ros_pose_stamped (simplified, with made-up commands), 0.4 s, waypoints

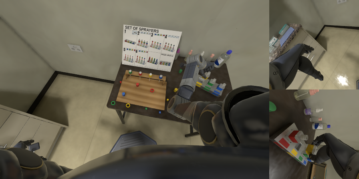R 434 -610 108, -49 -45 -75, 68 -74 0, 28, tips 15 25 124, 24 68 125, 6 68 125, -10 43 56, -22 42 51. L 180 430 164, 0 0 -100, -77 -64 0, 96, tips 15 12 123, 21 -106 124, 4 -106 125, -13 -107 122, -28 -104 102. Base. Camera 95 -14 743, 46 -10 -88, -21 -98 0
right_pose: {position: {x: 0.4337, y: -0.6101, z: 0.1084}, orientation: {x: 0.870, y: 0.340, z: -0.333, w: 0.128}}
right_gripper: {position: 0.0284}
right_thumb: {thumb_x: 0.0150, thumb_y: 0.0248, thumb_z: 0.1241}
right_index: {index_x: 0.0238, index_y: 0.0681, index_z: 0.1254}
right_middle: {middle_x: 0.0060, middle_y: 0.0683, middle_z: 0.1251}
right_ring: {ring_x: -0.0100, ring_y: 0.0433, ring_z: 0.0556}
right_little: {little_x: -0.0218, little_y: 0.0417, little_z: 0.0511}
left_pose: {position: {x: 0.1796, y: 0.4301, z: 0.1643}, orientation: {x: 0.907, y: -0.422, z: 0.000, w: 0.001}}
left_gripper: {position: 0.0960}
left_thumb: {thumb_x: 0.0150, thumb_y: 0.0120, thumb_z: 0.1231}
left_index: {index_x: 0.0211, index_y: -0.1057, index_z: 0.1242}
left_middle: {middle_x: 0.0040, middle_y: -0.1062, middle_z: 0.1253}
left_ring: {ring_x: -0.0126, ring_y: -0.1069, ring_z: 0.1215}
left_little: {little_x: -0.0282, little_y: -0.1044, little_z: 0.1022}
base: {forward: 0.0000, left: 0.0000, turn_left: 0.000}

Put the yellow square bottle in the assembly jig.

right_pose: {position: {x: 0.4383, y: -0.6142, z: 0.0936}, orientation: {x: 0.865, y: 0.338, z: -0.347, w: 0.133}}
right_gripper: {position: 0.0132}
right_thumb: {thumb_x: 0.0180, thumb_y: 0.0497, thumb_z: 0.1161}
right_index: {index_x: 0.0224, index_y: 0.0551, index_z: 0.1214}
right_middle: {middle_x: 0.0059, middle_y: 0.0562, middle_z: 0.1211}
right_ring: {ring_x: -0.0097, ring_y: 0.0428, ring_z: 0.0557}
right_little: {little_x: -0.0212, little_y: 0.0410, little_z: 0.0514}
left_pose: {position: {x: 0.1796, y: 0.4300, z: 0.1644}, orientation: {x: 0.907, y: -0.422, z: 0.000, w: 0.001}}
base: {forward: 0.0001, left: -0.0001, turn_left: 0.000}
